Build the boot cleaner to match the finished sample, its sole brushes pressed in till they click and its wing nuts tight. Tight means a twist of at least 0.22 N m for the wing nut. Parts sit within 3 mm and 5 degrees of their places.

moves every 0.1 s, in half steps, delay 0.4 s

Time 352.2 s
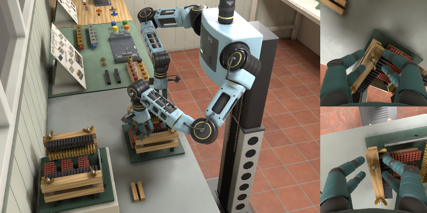C536 R495738597500600500508500400035t518475631i519526631m481526631r481474631e481665670 L474737536500600500431500572034t519525631i519475631m481474631r481526631e535700494

R502500502500494500500
R502500502500494500500t500505500i500494500m500495500 L502500500500496500500t500495500i500504500m500505500r500495500e500506508
Rt500505500i500494500m500495500r500505500 L502500500500496500500t500495500i500504500m500505500r500495500e502508510
R502500500t500505500i500494500m500495500 Lt500495500i500504500m500505500r500495500
R502500500500498500500t500505500i500494500m500495500r500504500 L502500500t500495500i500504500m500505500r500495500
Rt500505500i500494500m500495500r500504500 Lt500495500i500504500m500505500r500495500
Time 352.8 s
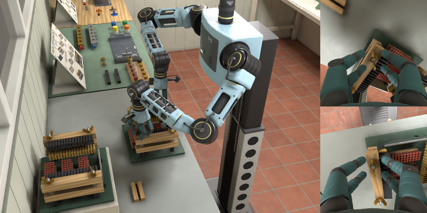C536 R495738597500600500509500400027t518479631i519522631m481523631r481477631e481665671 L474737536500600500431500572028t519522631i519477631m481478631r481522631e535700494

Rt500505500i500494500m500495500r500504500 Lt500495500i500504500m500505500r500495500
Rt500505500i500494500m500495500r500504500 Lt500494500i500504500m500505500r500495500
R502500500500508500500t500505500i500494500m500495500r500504500 L502500500500508500500t500494500i500504500m500505500r500495500
R502500500500548500500t501500500i500494500m500495500r500504500 L502500500500546500500t500494500i500504500m500505500r500495500
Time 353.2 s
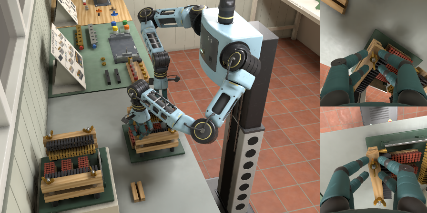C536 R495738598500600500511500401015t518485631i519515631m481517631r481482631e481665671 L474738536500600500429500571018t519516631i519482631m481483631r481517631e536701495

R502500500500592500500m500499500r500504500 L502500500500592500500t500495500i500504500m500505500r500499500
R502500500500626500500i500499499r500504500 L502500500500626500500i500499500m500505500
R502500500500640500500m500500499r500504500 L502498500500640500500t500495497i500507497m500507496r500491496
R502500500500644500500r500504500 L502498500500644500500t500488493i500520490m500518490r500477489
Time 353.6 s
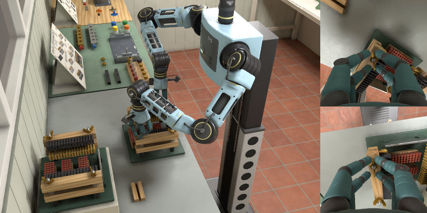C536 R495738598500600500511500401003t518490631i519508631m481512631r481486631e481665671 L474738536500600500430500571007t519509631i519486631m481489631r481512631e536701495

R502500500500644502500r500504501e506520502 L502498498500644500500t500481488i500532481m500527481r500467479e486464472
R502500500500644502500t500505498i500493497m500492497r500505498 L502498498500644500500t500481487i500532479m500529479r500467478
R502500500500644500500t499514493i500481490m500480490r500517490 L502498498500644500500i500531480
R502500500500644500500t499521489i500471481m500469482r500527481 L502498498500644500500t499481488
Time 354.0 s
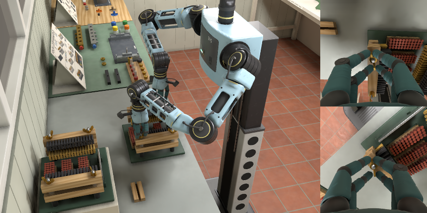C536 R495738598500600500451500413003t519488632i519507631m481512632r481491631e482668671 L474738536500600500484500599001t519504631i519487631m481494631r481511631e534697492

R502498500500644500500t500522488i500469478m500468480r500529479 L502496498502644500500
R502498500500644502500 L500496498502644500500
R504498500500644502500 L500496500500644500500
R504498500500644502500 L500496500500644500500e486468488
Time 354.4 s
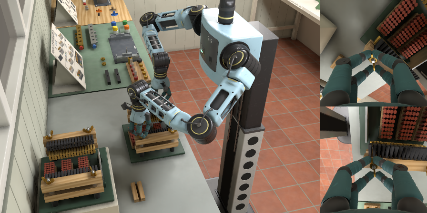C536 R495738598500600500402500479000t519490631i519505630m481510631r481495630e484672672 L474738536500600499563501577000t519503630i519490630m481495630r481509631e532692487

R502498500500644500500 L500496500500644500500
R502498500500644500500 L500496500500644500500
R502498500500646500500 L500496500500644500500
R502498500500646502500 L500496500500644500500
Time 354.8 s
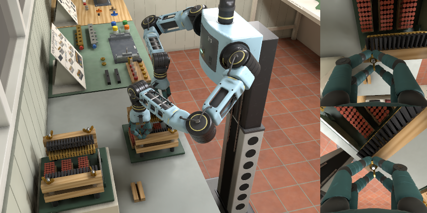C536 R495738598500600500419500559000t519490630i519504630m481509630r481495630e486676673 L474738536500600500600500504000t519503630i519490630m481495630r481509631e531687485

R502498500500644502500 L500496502500644500500
R502498500500644502500 L502496502500644500500
R502498500500644500500 L502496502500644500500e490474494
R502498500500644500500 L502496502500644500500
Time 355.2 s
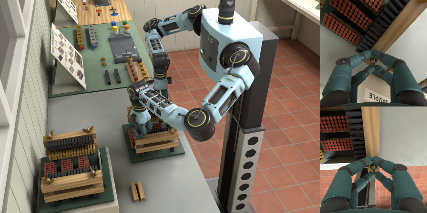C536 R495738598500600500491500600000t519491630i519504630m481509630r481495630e488681674 L474738536500600500570500428000t519503630i519490630m481495630r481509631e529683483

R502498500500644500500e516524496 L502496502500644500500
R502498500500644500500 L502496502500644500500
R502498500500644500500 L502496502500644500500
R502498500500646502500 L502496502498644500500
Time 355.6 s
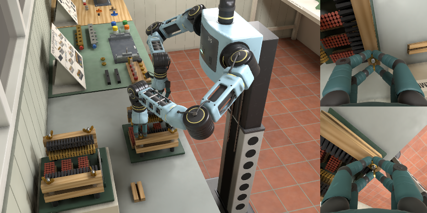C536 R495738598500600500568500573000t519491630i519504630m481509630r481495630e491686674 L474738536500600500493500400000t519503630i519490630m481495630r481509631e528679482

R502498500500646502500 L504498502498644500500
R502498500500644500500 L504496502498646500500t500482489m500528480
R502498500500638500500 L504496500500640500500
R502498500500608500500 L504496500500608500500
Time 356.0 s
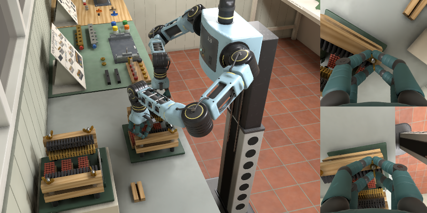C536 R495738598500600500600500497000t519491630i519504630m481509630r481495630e495690674 L473738536500600500421500439000t519503630i519490630m481495630r481509631e527676481

R504498500500574500500 L504496500500572500500e494486500
R504498500500546500500 L504496500500546500500
R502498500500536500500 L504496500500536500500
R504498500500532500500 L504496500500532500500
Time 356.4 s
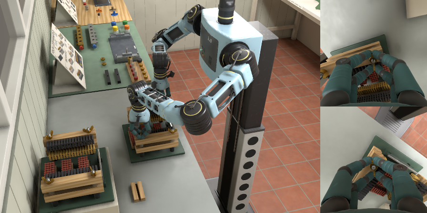C536 R495738598500600500565500424000t519491630i519504630m481509630r481495630e499696673 L473738536500600500402500519000t519503630i519490630m481495630r481509631e526673481

R504498500500532500500 L504496500500532500500
R504498500500532500500 L504496500500532500500
R504498500500532502500 L504496508500534502500e482460504
R504498500500530500500e520522490 L504496504500532502500e466398508
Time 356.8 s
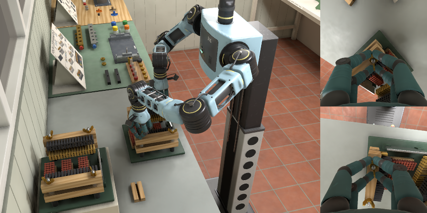C536 R495738598500600500533500406000t519491630i519504630m481509630r481495630e502699672 L473738536500600500415500553000t519504630i519490630m481495630r481509631e525671480

R504498500500520500500 L504496500e468396508
R504498502500510500500 L504496498e480428508
Ri500469477m500471481 Le492474506
Re502502496
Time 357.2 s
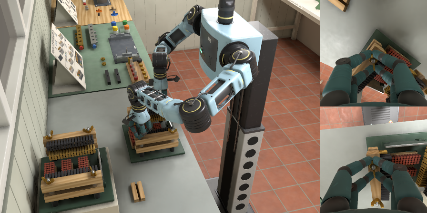C536 R495738597500600500514500401000t519491630i519504630m481509630r481495630e503700672 L473738536500600500427500568000t519503630i519490630m481495630r481509631e525670480

hold
hold
Rt500519490i500470479m500472483r500527481 Lt500483490i500529481m500527481r500469479
Rt500510496i500484491m500486493r500514492 L504496500498498500500t500492496i500515493m500514493r500484492
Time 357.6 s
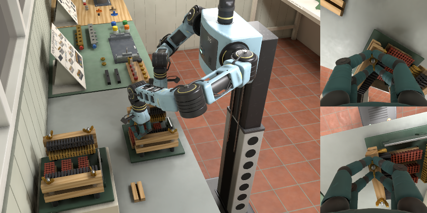C536 R495738597500600500505500400000t519491630i519504630m481509630r481495630e506703671 L473738536500600500433500574000t519503630i519490630m481494630r481508630e521656481

R504498502500496500500t500499500i500501500m500501500r500499500 L504496500498496500500t500501500i500499500m500499500r500501500
R504498502500484500500t500498500i500502500m500502500r500498500 L504496500500484500500t500502500i500498500m500498500r500502500
R502498500500464500500t500496500i500504500m500504500r500496500 L502496500500464500500t500503500i500496500m500496500r500504500
R502498500500426500500t500488500i500515500m500511500r500486500 L502496500500426500500t500513500i500488500m500488500r500511500e500500500
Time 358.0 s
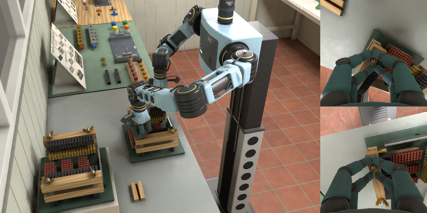C536 R495738597500600500505500400000t519491630i519504630m481509630r481495630e506703670 L473738536500600500433499574000t519504630i519490630m481494630r481508630e521657481

R502498500500390500500t500487500i500521499m500514500r500480499 L502496500500390500500t499520500i500485501m500481500r500515500
R502498500500364500500t500490500i500517499r500484499e452448514 L502498500500364500500t499519500i500490501m500484500r500512500
R500498500500354500500i500508500m500506500r500492500 L502500500500354500500t500508500m500492500
R500498500500350500500i500501501r500498501 L502500500500350500500e500504500
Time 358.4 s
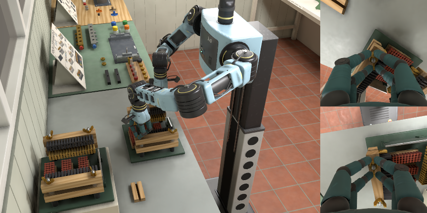C536 R495738598500600500514500401004t519488630i519508631m481511631r481491631e505703671 L474738536500600500427500568004t519508631i519488630m481491631r481511631e521657481

R502498502500350498500 L502500500500350500500t500498500
R502498502500350500500i500499500 L502498500500350500500
R502498502500350500500r500501500e474460504 L502498500500350500500
R502498500500350500500 L502498500500348500500
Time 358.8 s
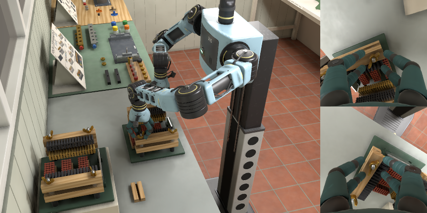C536 R495738597499600500575500434035t519475631i519527630m481524631r481474630e499696673 L474738536500600500400500505036t518528631i519475631m481474631r481525631e521658481

R502498500500350500500 L502498500500348500500
R502498500500350500500 L502500500500350500500e502510500
R502498500500350500500 L502500500500350500500
R502498500500350500500 L502500500500350502500
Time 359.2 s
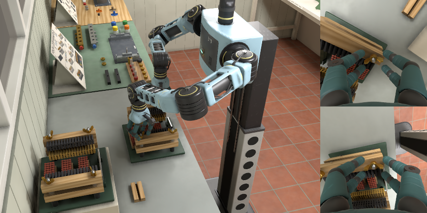C536 R495738598500600500599500516035t519475631i519526631m481525631r481474631e494690674 L474738536500600500433500426035t519526631i519475631m481474631r481526631e521659481

R502500500500350500500 L504498500500350502500e502510500
R502500500500350500500 L504498500500350502500
R502498500500350500500 L502498500502350500500e502504498
R502498502500350500500 L502500500502350500500
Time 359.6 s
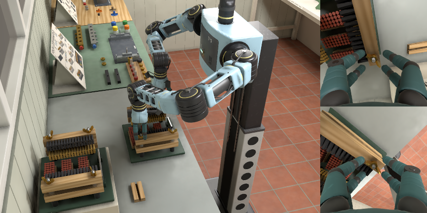C536 R495738597500600500551500586035t519475631i519526631m481525631r481474631e490684674 L473738536500600500515500401035t518526631i519475631m481474631r481526631e522660481

R502498502500350500500 L502500500502350500500
R502498500500350500500 L502500500500350500500
R502500500500350500500 L502498500500350500500e502508500
R502500500500350500500 L502498500500350502500
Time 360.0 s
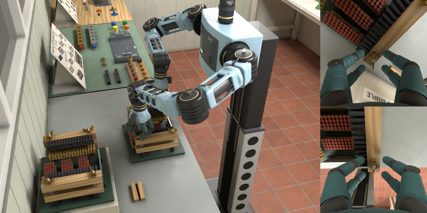C536 R495738597500600500466500594035t519475631i519526631m481525631r481474631e487679673 L474738536500600499586500448035t518526631i519475631m481474631r481526631e522662480

R502500500500350500500 L502498502500350502500
R502498500502350500500 L504500502500350500500
R502498500502350500500 L502498500500350500500e502512502
R502498500502350500500 L504500500500350500500
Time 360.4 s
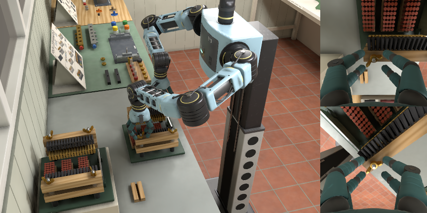C536 R495738598500600500410500544035t519475631i519526631m481525631r481474631e485675673 L473738536500600500597500523035t518526631i519475631m481474631r481526631e523664480

R502498500500356498500 L502498500500356502500
R502500502500388498500 L504500500500386500500
R502500502500424500500 L502498500500424500500
R500500500500452500500 L502500500500452500500
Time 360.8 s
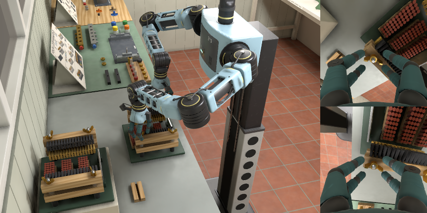C536 R495738598499600500414500449035t519475631i519526631m481525631r481474631e483671672 L474738536500600500535500594035t518526631i519475631m481474631r481526631e523666480

R502498500500462500500 L502498508500466502500e504526506
R502498500500466500500 L502498508500468502500e526594520
R502498500500468500500 L502498502500468500500e544638538
R502500500500468500500 L502500496500464500500e552648554
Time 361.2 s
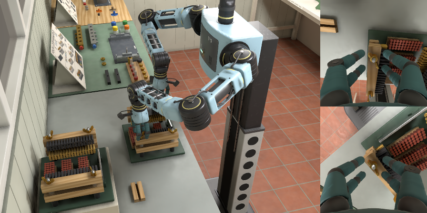C536 R495738598500600500468500405035t519475631i519526631m481525631r481474631e482667671 L474738536500600500465500594035t518526631i519475631m481474631r481526631e524668480

R502500500500468500500 L504502492498464500500e548628566
R502500500502468500500 L504504492498466500500e540602566
L506504494498476500500e526564548
hold
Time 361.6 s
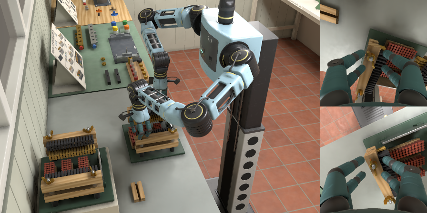C536 R495738598500600500489500401035t519475631i519526631m481525631r481474631e481666671 L473737537499600501448499585035t518526631i519475631m481474631r481526631e528680483

R502498500500496500500
hold
hold
Ri500499500r500501500 Li500501500r500499500
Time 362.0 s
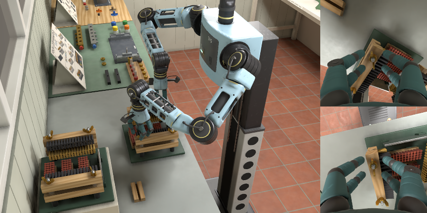C536 R495738598500600500506500400035t519475631i519526631m481525631r481474631e481665670 L473738536500600501432499573035t518526631i519475631m481474631r481526631e535698492

R502500500500498500500t500504500i500495500m500496500r500505500 Lt500496500i500505500m500504500r500495500
R502500500500496500500 L502500502500498500500
R502500500500494500500i500495500m500496500r500505500 L502500502500496500500t500496500i500505500m500504500r500495500e500508510
R502500500t500504500i500495500m500496500r500505500 L502500500t500496500i500505500m500504500r500495500e502510512
Ri500496500m500496500r500505500 L502500500t500496500i500505500m500504500r500495500
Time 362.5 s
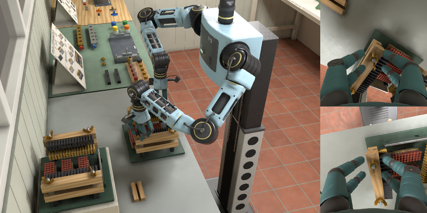C536 R495738598500600500508500400035t519475631i519526631m481525631r481474631e481665670 L474738536500600500431500572035t518526631i519475631m481474631r481526631e535700493

Rt500504500i500495500m500496500r500505500 Lt500496500i500505500m500504500r500495500
Rt500504500i500496500m500496500r500505500 Lt500496500i500505500m500504500r500495500
R502500500i500496500m500496500r500505500 Lt500496500i500505500m500504500r500495500
Rt500504500i500496500m500496500r500505500 Lt500496500i500505500m500504500r500495500
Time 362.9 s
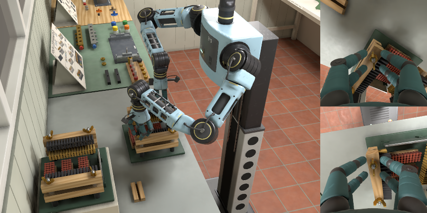C536 R495738598500600500511500401025t519479631i519520631m481520631r481480631e481665670 L474738536500600500430500571024t518521631i519481631m481479631r481520631e536701494

R502500500500506502500i500496500m500496500r500505500 L502500500500506500500t500496500i500505500m500504500r500495500
R502500500500546502500t500504500i500496500m500496500r500505500 L502500500500546500500t500496500i500505500m500504500r500495500
R504500500500592500500t500504500i500496500m500496500r500505500e504512504 L502500500500592500500t500496500i500501500m500504500r500495500
R504500502500626500500i500496500m500496500r500505500 L502500500500626500500t500496501m500504501r500501500
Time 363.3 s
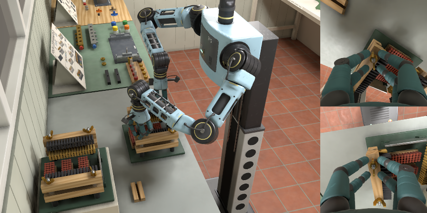C536 R495738598500600500511500401015t519484631i519515631m481516631r481486631e481665670 L474738536500600500430500571013t518516631i519487631m481483631r481514631e536701495

R502500500500640500500t500499500i500496500m500501500r500504500 L502498500500640500500t500496500m500504500
R502500500500644500500i500495500r500501500 L502498498500642500500t500495500i500500499m500505500
R502500500498644502500t500504499i500495498m500493498r500506498 L502498500500644500500t500496500i500501499m500505500r500500499e486464474
R502500500498644502500t500514494i500484491m500479491r500517491 L502500500500644500500t500499499i500506498m500502499r500495498
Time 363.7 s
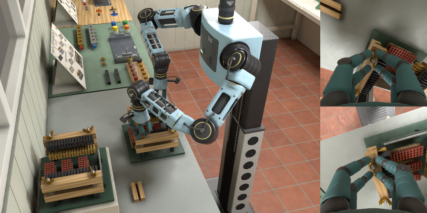C536 R495738598500600500489500401007t519488631i519510631m481512631r481492631e481666670 L474738536500600500447500585005t518511631i519490632m481488631r481510631e535700493

R502500500500644502500t500522489i500474482m500469482r500528480 L502500500500644500500t500492495i500519492m500513493r500482492
R502500500500644500500t500522488i500471479m500468479r500531477 L502500500500644500500t500484490i500530483m500524484r500471484
R502500500500644500500t500520489r500531477 L502498500500644498500t500480487i500534478m500529479r500467479
R502498500498644502500 L502498500500644498500i500532479r500469480
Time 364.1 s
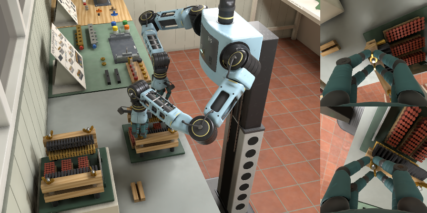C536 R495738598500600500420501441002t519487631i519505631m481513631r481495631e483670671 L474738536500600500526501597002t518506631i519487632m481493631r481513632e533694489

R502498500500644502500 L502496500500644498500t500481488
R502498500500644502500 L502496500500644500500
R502498500500644500500e510520502 L502496500500644500500e488468488
R504498500500646500500 L502496500500644500500
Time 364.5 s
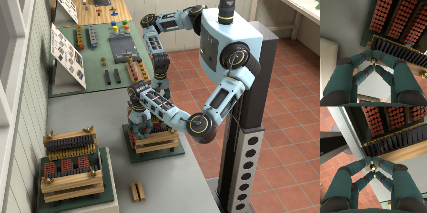C536 R495738598500600500402500521000t518490630i519504630m481510630r481496630e485674672 L474738536499600499589501545000t519505630i519491631m481495630r481509630e531689486

R504498500500646502500 L502496500500644500500
R504498500500644502500 L502496500500644500500
R504498500500644502500 L502496500500644500500
R504500500500644500500 L502496500500644500500
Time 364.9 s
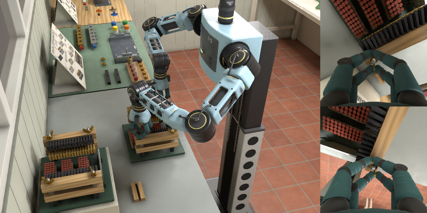C536 R495738598500600500441500581000t518490630i519504630m481510630r481496630e487679673 L474739536500600500596500473000t519505629i519491631m481495630r481509630e530685484

R504500500500644500500 L502496500498644500500
R504498500500644500500 L502496502498644500500
R504498500500644502500 L502496502498644500500
R504500500500644502500 L502496502500644500500e488474498
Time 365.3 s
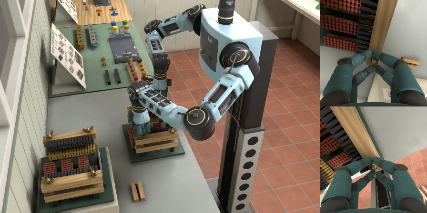C536 R495738598500600500532500595000t518490630i519504630m481510630r481496630e490683674 L474739536499600500534500406000t519505629i519491631m481495630r481509630e529681482

R502500500500644500500 L502496500500644500500
R502500500500644500500 L502496500500644500500
R502498500500644500500 L502496500498644500500
R502498500502646500500 L502496500498644500500
